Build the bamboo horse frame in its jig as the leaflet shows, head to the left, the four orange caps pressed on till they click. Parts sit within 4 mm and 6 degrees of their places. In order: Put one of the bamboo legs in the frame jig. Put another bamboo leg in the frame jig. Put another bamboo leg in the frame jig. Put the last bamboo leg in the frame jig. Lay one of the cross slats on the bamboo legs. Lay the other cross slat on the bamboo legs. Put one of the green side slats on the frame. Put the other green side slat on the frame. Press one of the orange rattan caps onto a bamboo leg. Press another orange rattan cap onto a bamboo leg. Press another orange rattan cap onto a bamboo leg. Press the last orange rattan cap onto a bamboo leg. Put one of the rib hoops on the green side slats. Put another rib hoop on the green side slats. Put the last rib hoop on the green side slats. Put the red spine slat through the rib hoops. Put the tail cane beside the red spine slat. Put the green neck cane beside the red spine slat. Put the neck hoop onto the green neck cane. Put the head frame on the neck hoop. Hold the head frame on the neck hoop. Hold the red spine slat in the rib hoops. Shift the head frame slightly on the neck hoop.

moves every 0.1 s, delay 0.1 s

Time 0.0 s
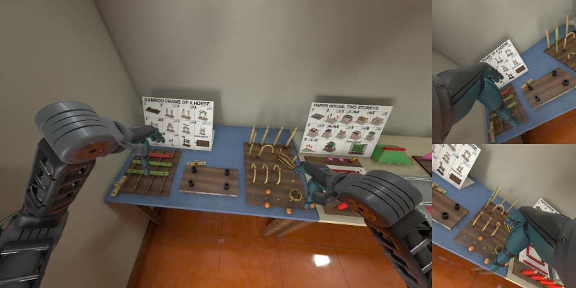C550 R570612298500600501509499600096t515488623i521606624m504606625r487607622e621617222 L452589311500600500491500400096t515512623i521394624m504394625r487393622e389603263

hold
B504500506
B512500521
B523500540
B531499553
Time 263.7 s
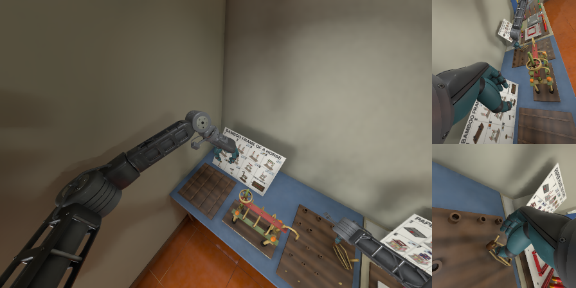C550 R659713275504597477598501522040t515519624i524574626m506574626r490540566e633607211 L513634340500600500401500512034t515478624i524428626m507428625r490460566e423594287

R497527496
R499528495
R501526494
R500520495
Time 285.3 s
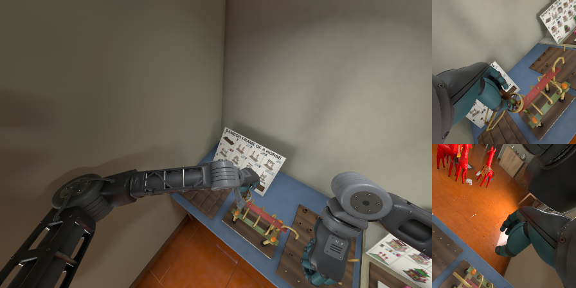C550 R564623256498600505456503410038t516520625i524574626m506573626r490540566e637582220 L533641308506600496417502444025t515473624i523433625m506434625r490460566e419597286

Lt500496500i500504500m500505500
Lt500496500i500504500m500505500
Lt500496500i500504500m500505500
Lt500501500i500504500m500500499
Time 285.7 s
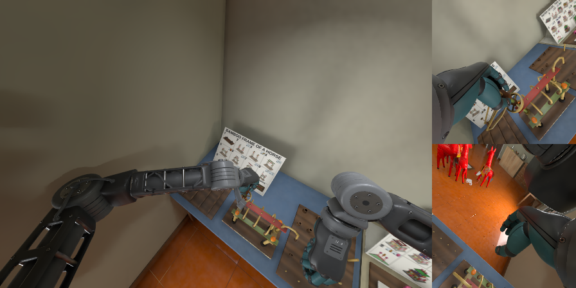C550 R564623256498600505456503410038t516520625i524574626m506573626r490540566e637582220 L533641308506600496417502444016t515469625i523438625m506439626r490460566e419597286

Li500504500m500499500
Lt500495499i500501500m500502499r500500499
Lt500491498m500504499r500500497
Lt500493499i500500499
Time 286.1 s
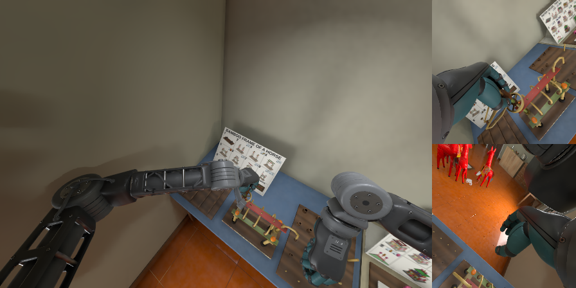C550 R564623256498600505456503410038t516520625i524574626m506573626r490540566e637582220 L533641308506600496417502444013t515469625i524441626m506441625r490460566e419597286

Lt500496499i499502499r500500497
Lt500496499r500499498
Lm500504499r500499498
L502500499r500499498
L503500498499499500500
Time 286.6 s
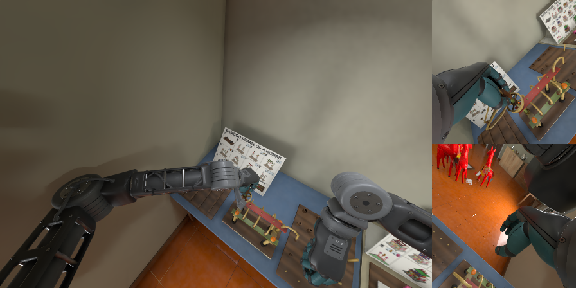C550 R564623256498600505456503410038t516520625i524574626m506573626r490540566e637582220 L533641308506600496417502444013t515468624i523440625m506441625r490459562e419597286

L504500497
L504500497500499500500m500504498r500500499
L504500497
L503500498500499500500
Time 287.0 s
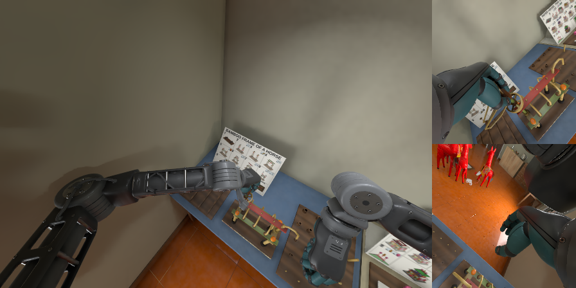C550 R564623256498600505456503410038t516520625i524574626m506573626r490540566e637582220 L534641307506600495418502443013t515468625i523441625m506441626r490459560e421597286

Lt500494498
hold
L500500499r500499499
Lt500494499
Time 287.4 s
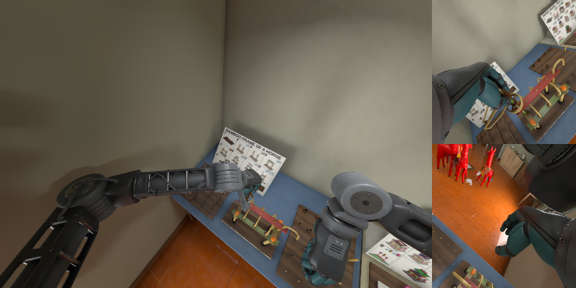C550 R564623256498600505456503410038t516520625i524574626m506573626r490540566e637582220 L535641307506600495418502442012t515468624i523441625m506441625r490459560e421597286

hold
hold
L499500501m500505498
L497500502501500499500
L496500502i500502499r500500499
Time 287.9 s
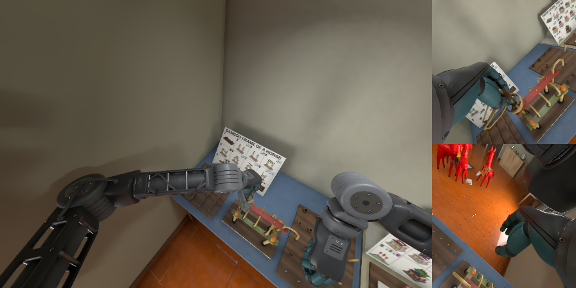C550 R564623256498600505456503410038t516520625i524574626m506573626r490540566e637582220 L535641307506600495418502442012t515468625i523441625m507441625r490458559e421597286

L496500502501500499500
hold
L498500501500500499500
hold
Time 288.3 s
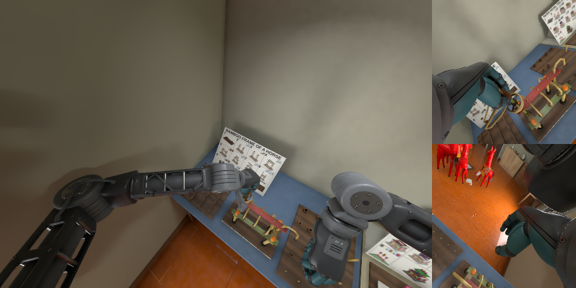C550 R564623256498600505456503410038t516520625i524574626m506573626r490540566e637582220 L534641308507600497418504442012t515468625i524441625m507441625r490458558e419597286

hold
hold
Li500500501
L499500501t500495499m499504499r500500501
Lt500496499
